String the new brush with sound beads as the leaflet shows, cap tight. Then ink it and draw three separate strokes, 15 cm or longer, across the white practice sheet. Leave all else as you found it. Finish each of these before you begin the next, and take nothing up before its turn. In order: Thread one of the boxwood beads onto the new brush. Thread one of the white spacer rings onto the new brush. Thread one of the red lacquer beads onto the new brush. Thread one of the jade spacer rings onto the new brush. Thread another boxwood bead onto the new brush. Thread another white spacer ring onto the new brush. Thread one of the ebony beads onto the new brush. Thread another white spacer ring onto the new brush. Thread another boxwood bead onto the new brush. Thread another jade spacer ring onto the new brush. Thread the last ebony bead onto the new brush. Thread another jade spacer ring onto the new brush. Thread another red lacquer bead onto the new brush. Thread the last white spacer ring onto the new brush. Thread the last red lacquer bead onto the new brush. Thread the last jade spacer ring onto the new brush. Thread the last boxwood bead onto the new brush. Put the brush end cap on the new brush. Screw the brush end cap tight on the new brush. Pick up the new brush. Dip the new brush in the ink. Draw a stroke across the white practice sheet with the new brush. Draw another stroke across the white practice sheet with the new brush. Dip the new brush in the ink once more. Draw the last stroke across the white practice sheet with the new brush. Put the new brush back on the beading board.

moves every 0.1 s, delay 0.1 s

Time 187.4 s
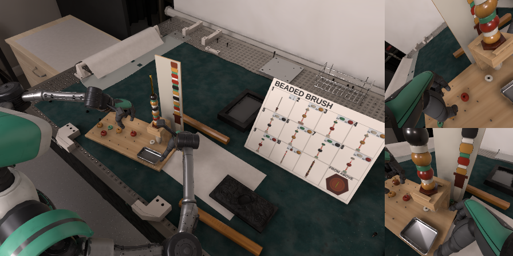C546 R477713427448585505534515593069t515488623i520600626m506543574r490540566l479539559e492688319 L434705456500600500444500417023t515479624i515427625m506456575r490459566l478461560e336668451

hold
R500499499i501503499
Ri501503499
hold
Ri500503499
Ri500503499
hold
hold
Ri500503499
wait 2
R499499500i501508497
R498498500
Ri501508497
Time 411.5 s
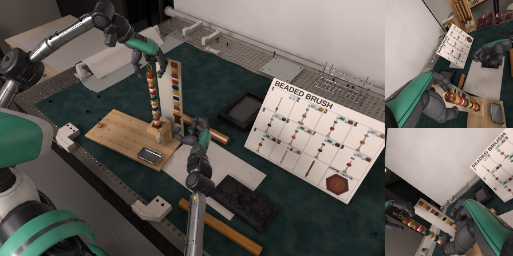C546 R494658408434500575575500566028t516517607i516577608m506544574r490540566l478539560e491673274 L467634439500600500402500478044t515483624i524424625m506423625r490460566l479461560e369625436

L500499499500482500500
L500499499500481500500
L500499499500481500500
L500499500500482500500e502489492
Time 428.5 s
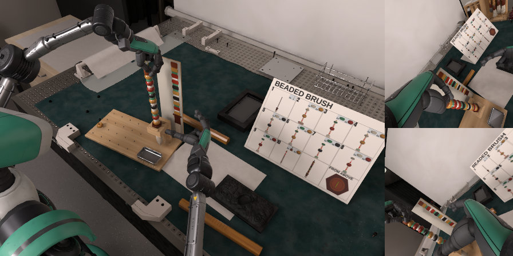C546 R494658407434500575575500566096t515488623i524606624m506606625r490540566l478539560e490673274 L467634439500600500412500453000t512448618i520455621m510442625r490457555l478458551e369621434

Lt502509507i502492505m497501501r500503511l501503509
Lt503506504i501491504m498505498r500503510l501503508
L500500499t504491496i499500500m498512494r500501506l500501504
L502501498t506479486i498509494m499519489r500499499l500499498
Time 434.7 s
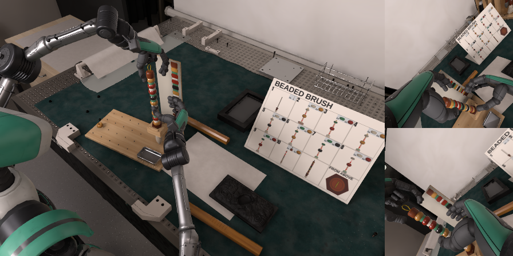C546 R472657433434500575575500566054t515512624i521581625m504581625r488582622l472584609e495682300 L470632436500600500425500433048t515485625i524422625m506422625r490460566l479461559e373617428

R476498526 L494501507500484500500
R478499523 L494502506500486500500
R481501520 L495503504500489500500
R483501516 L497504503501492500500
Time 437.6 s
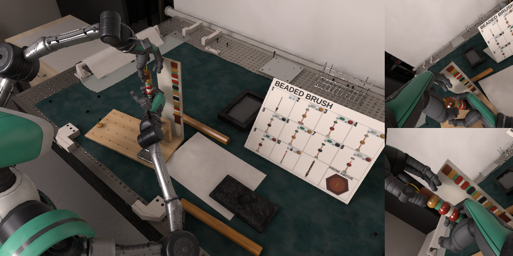C546 R456657448434500575575499566016t515512624i521542613m505545610r490544609l476548604e490692321 L467634439500600500445500417048t515485625i524422625m506422625r490460566l479461559e373615426

Ri499491492m500491490r500490491l504491493
Ri499495494m500492490r501491490l502491493
R499500500i500497495m500493489r501492490l504492492
R500500501i500498496m500494489r502493489l504492492
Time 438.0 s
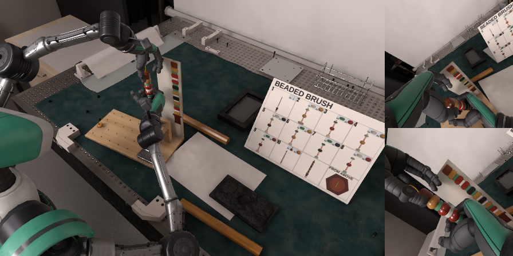C546 R456657448434500575575499566004t515512624i519531603m505532595r490530595l480537595e490691321 L467634439500600500445500417048t515485625i524422625m506422625r490460566l479461559e373615426

R500500500i500499496m500495490r502494489l505493491
R501500500i500499496m500498492r501495490l506494491
R501500500i500499496m500500494r500497492l505495491
R502500499i500499496m500501495r500499494l505495490
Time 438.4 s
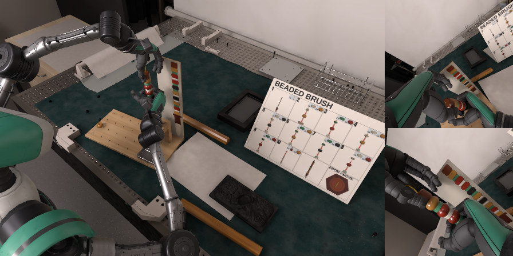C546 R457657449434500575575499566002t515512624i519530598m505527584r492524583l482530586e490691322 L467634439500600500445500417048t515485625i524422625m506422625r490460566l479461559e373615426

Ri500500496m500501495r499501495l504495490
Ri500500496m500501496r499501496l504496490
Ri500500496m500502496r499502497l503496491
R499501498i500500496m500502496r499502497l504497491
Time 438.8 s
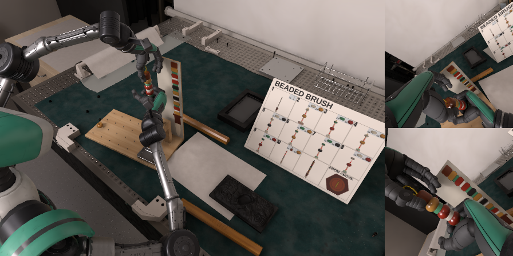C546 R457656449434500575575499566002t515512624i519529592m506529578r493524576l480526578e491691322 L467634439500600500445500417048t515485625i524422625m506422625r490460566l478461559e373615426

Ri500500496r499502497l504497492
Ri500500496m500502497r499502497
Ri500500496m500503497r499503498
Ri500500496m500503497r499503498
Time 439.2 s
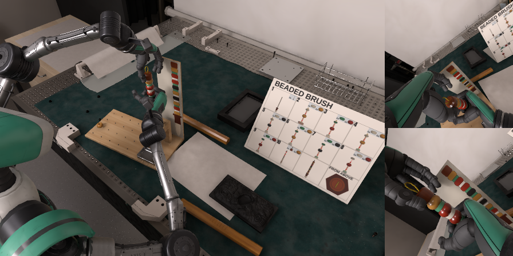C546 R458656449434501575575499566002t515512624i519530588m506530576r493525572l480525575e491691322 L467634439500600500444500417048t515485625i524422625m506422625r490460566l478461559e373615426

Ri500500496m500503497r499503498
Ri500500496m500503497r499503497
Ri500501496m500503497
Ri500501496m500503497r499503497
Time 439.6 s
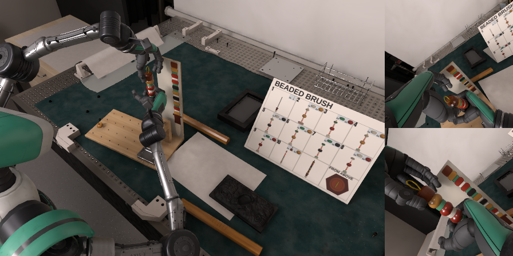C546 R457656449434501575575498566004t515512624i519530584m506531573r492528569l480524573e491691322 L467634439500600500445500417048t515485625i524422625m506422625r490460566l478461559e373615426

Ri500501496m500503497
Ri500501495m500503496r498503497
Ri500501495
Ri500501495r497503498
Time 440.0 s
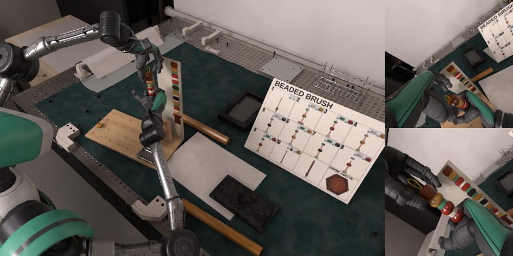C546 R457656449434501575575498566005t515512624i519532580m505533572r492529567l480524573e491690322 L467634439500600500445500417048t515485625i524422625m506422625r490460566l478461559e373615426

Ri500501495m500503497r497503498
Ri500501495m500503497r497503498
Ri500501495m500503497 L500499499
R500502500500501502500i500501496m501503497
R500502501i500501496m501503497
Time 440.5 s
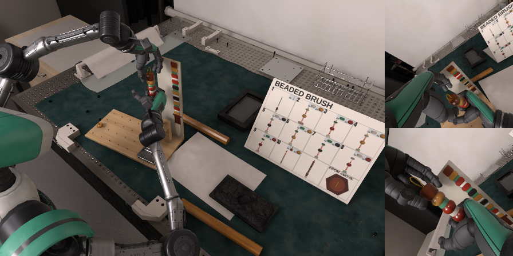C546 R457656449434501575575497566007t515512624i519535574m505534570r490531566l479524573e491690322 L467634439500600500445500417048t515485625i524422625m506422625r490460566l478461559e373615426

R500502502501501502500i500501496m501503497
R499502503501501501500i500501496m500503497
R499502504i500501496
R500501504501500501500i500502496m500503497
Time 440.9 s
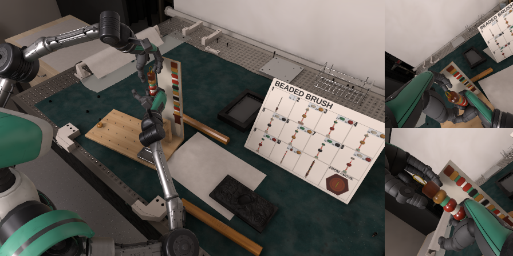C546 R457656451434501575575496566009t515512624i520537571m505535568r489531565l479523573e490691323 L467634439500600500444500417048t515485625i524422625m506422625r490460566l478461559e373615426

Ri500502496
Ri500502496
Ri500502496m501503497r499502500
hold
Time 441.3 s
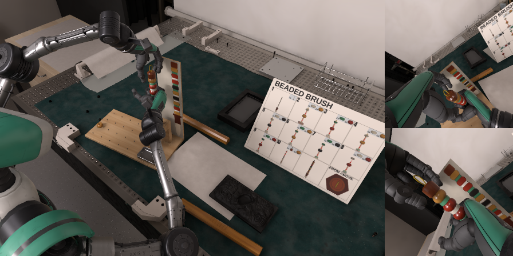C546 R457656451434501575575495566010t515512624i520539568m505536568r489531565l479523572e490691323 L467634439500600500445500417048t515485625i524422625m506422625r490460566l478461559e373615426

Ri501502496
hold
Lt500495500i500504500m500505500
Ri500502496 L502500498t500490499i499504500m500504499r500500499
L503500498t500498500i500501500m500501500r500499500
L503500498t500495499i500502500m500503500
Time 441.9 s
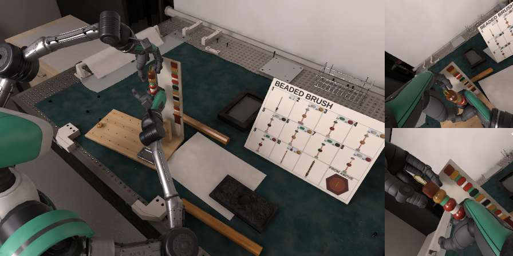C546 R457656451434501575575495566011t515512624i521540567m505536569r489532565l479523572e490691323 L467634439500600500444500417038t515479624i524425625m506426625r490460566l478461559e374615426

L503499499t500501500m500501500
Lt500501500
Rl505500498
hold
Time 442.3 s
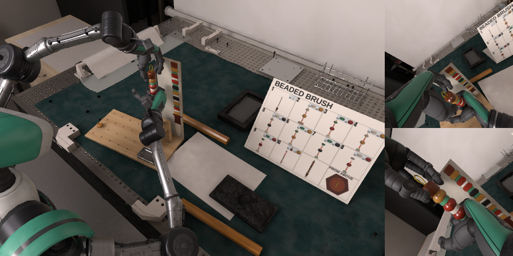C546 R457656451434500575575495566011t515512624i520540567m505536569r489532565l479523572e490691323 L468634438500600500445500417038t515480624i524427625m506427625r490460566l478461560e375615425

hold
Lt500496500i500504500m500504500
Lt500495500i500505500
Lt500495500i500505500m500504500
Lt500496500i500505500m500504500
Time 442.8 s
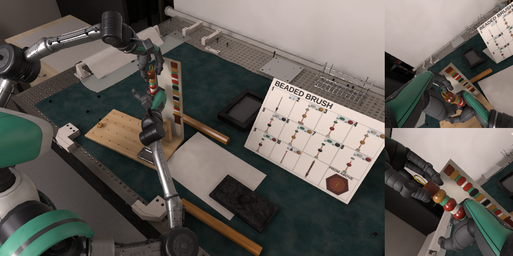C546 R457656451434500575575495566011t515512624i520540567m505536569r489532565l479523572e490691323 L468634438500600500445500417029t515475624i524432625m506430625r490459566l478461560e374615425

Lt500496500i500505500m500504500
Lt500496500i500505500m500504500
Lt500495500i500505500m500505500
Lt500495500i500506500m500505500
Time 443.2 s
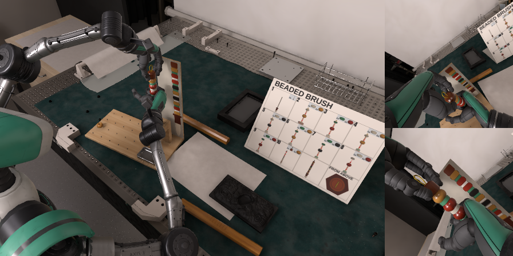C546 R457656451434500575575495566011t515512624i520540567m505536569r489532566l479523572e490691323 L468633438501600500445500417022t515472625i524436626m506434626r490459566l478461560e374615425

L500500500500501501500t500494500i500506500m500506500
L500500500500504501500t500492499i499508499m500506499
L500501500500508500500t500491499i499509499m500507499
L499501500500512500500t499490499i499510499m500508499
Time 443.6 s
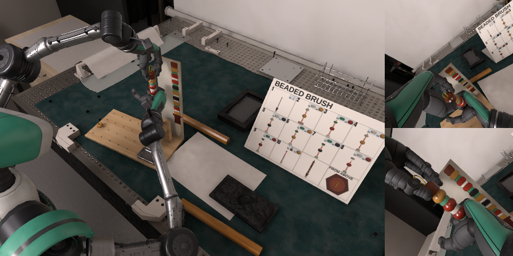C546 R457656451434500575575495566011t515512624i520540567m505536569r489532566l479522572e490692324 L468633438500600500440500420020t516473626i525438627m506436627r490459566l478461560e374616426

L499501501500514500500t499489498i499511498
L500502500500516500500t498487498m500509498
L500502500499516500500t498486498m500510498
Rl504500499 L500502500499516500500m500510498
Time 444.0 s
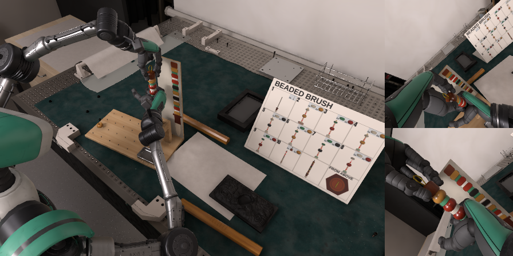C546 R457656451434500575575495566011t515512624i520540567m505536569r489532566l479522571e490692324 L468633438500600500425500434019t519473627i526439628m506438628r490459566l478461560e371618430

L500502500500516500500t496484498m500511498
L501502500500516500500t496483496i497511497m500509496
L501503500500515500500t498467489i495519494m499517492r500500498l501500498
L501503500499512500500t499454480i493526490m498523487r500500497e497503504
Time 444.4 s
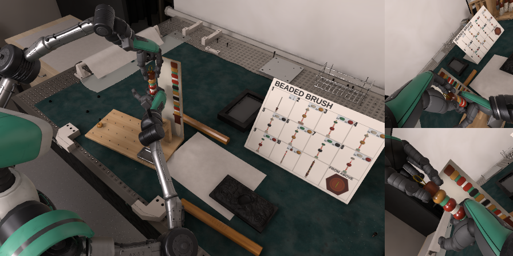C546 R457656451434500575575495566011t515512624i520540567m505536569r489532566l479522571e490692324 L468633439501600500411501454018t521473627i527441628m506439628r490460565l478461559e370621433

Rl505501500 L500502499500509500500t500448474i491528488m498526485l501499497e497501502
Lr500500497e499501502
Lr500500497l501499498
Li491528488r500500497l501499498
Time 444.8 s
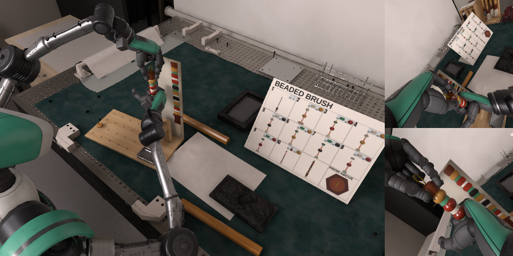C546 R457656451434500576575495566011t515512624i520540567m505536569r489533566l479522572e490692323 L468633438501600501409501459016t521471627i528441628m506440628r491459562l478460556e369621434

Rr499500498 Lt500450475l501499498
Lt500453477i491525489m499523487
Lt497473489i495509495m500509493r499500501l501501501
Lt495503497i499488498m502489497r499500504l501501504
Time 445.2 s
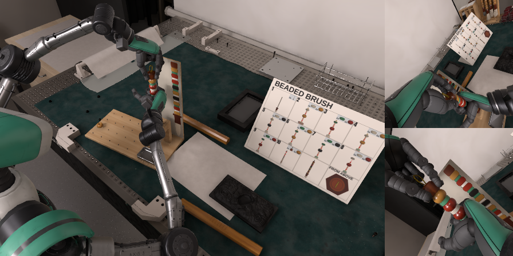C546 R457656451434501575575496566011t515512624i520540567m505536569r489533566l479522572e490691323 L468634438501600501409501459015t520469627i526440628m504438627r491460561l478459554e369622434

Lt495519498i499481499m503480498r499500505l501501505
Lt495520499i499481499m502483499r500500504
Li498487499
hold
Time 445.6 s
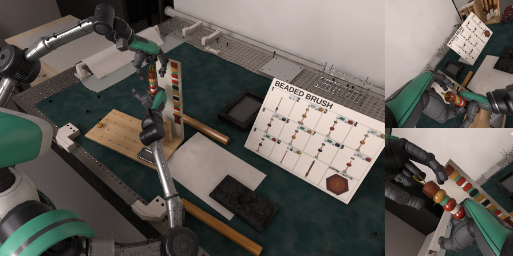C546 R457656451434501575575496566011t515512624i520540567m505537569r489533566l479522572e490691323 L468634438501600500409501459054t515487624i525419626m506419625r490460566l478461559e369622434

Lm500499500l501500500
hold
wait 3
Rl504501501 L496499503
L490498506
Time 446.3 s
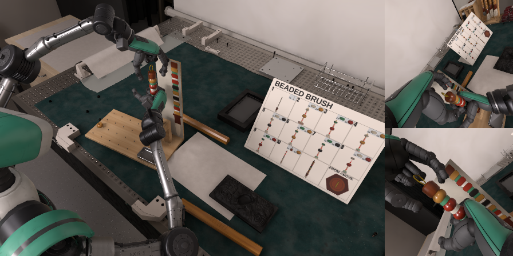C546 R457656451434501575575496566011t515512624i520540567m505537569r489533566l479522572e490691323 L467633439501600500409501459056t515489624i524418625m506418625r490460566l478461560e369622434

L482495511
L475494513
L466496516499501501500
L459501516e463506514
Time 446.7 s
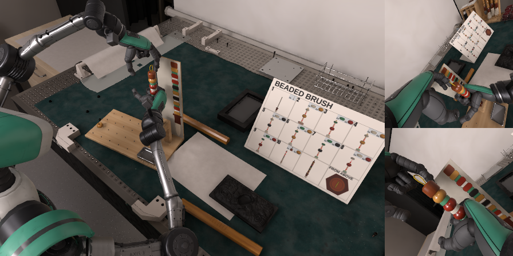C546 R457656451434501575575496566011t515512624i520540567m505537569r489533566l479522572e490691323 L458632444500600500409500459056t515489624i524418625m506418625r490460566l478461560e360623438

L456512512500501500500e456510515
L457521507500501500500
L459529503
R500501500r500500497 L461529500500502501500
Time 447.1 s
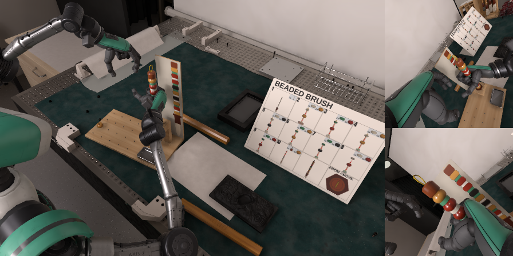C546 R457656451434501575575495566011t515512624i520540567m505537569r489533566l479522572e490691323 L438641448501600500408501461056t515489624i524418625m506418625r490460566l478461560e342629444

L461531499
L461531498
L461530498499501500500
L461530498499502500500
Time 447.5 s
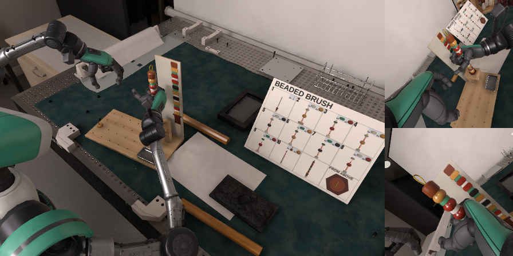C546 R457656451434501575575495566011t515512624i520540567m505537569r489532566l479522572e490691323 L424652447501600501408501462056t515489624i524418625m506418625r490460566l478461560e324639446

L461531499
L463531500
L469525499500501501500
L475519499
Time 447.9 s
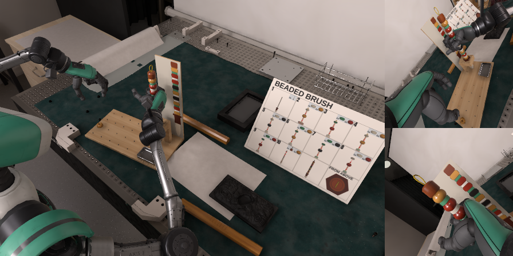C546 R457656451434501575575495566011t515512624i520540567m505536569r489532566l479522572e490691323 L409664447501600500407501463056t515489624i524418625m506418625r490460566l478461560e307649441

L483513499
L490509499
L495505500
hold
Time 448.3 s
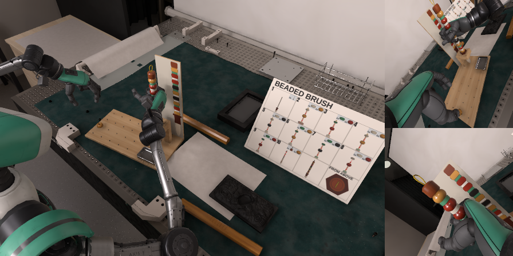C546 R457656451434501575575495566011t515512624i520540567m505536569r489532566l479522572e490691323 L403669447500600500407501464056t515489624i524418625m506418625r490460566l478461560e302652439

Rl505501501
L501499500
hold
R499499501500500500500
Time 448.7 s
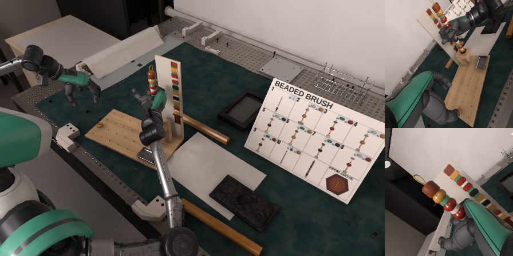C546 R457656451434501575575495566011t515512624i520540567m505536569r490532566l479522572e490691323 L404669447500600500407500464056t515489624i524418625m506418625r490460566l478461560e302652439

R497497502499500499500
R497492501
R498488500
R499485500
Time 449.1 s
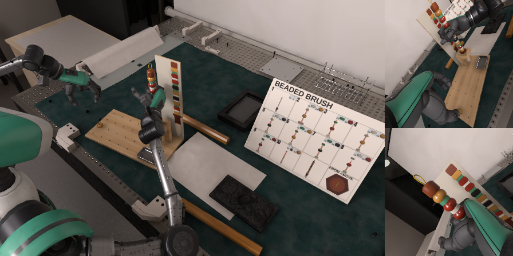C546 R456654452434502575575495566011t515512624i520540567m505536569r490532566l479522572e490689325 L404669447500600500407500464056t515489624i524418625m506418625r490460566l478461560e302652439

R499484500
R499482500
R500483499
R500482499r499501497
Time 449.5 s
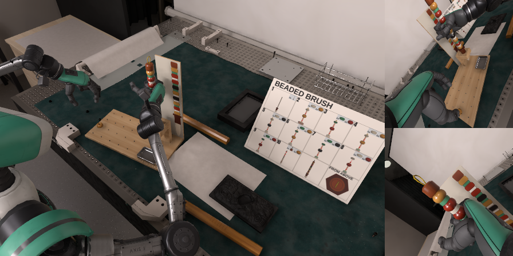C546 R456648452434502575575495566011t515512624i520540567m505536569r490532566l479522572e491686326 L404669447500600500407500464056t515489624i524418625m506418625r490460566l478461560e302652439

R500484499r498502497
R500486500
R500491500
R500495500
